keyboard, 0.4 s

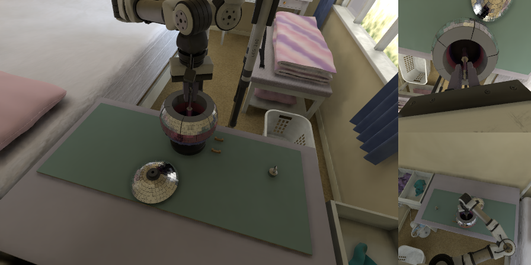R -3 369 455, 0 100 3, -98 1 -21, 14. Base. Camera 604, 5 76 64, 100 -7 0

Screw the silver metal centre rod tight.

> q27
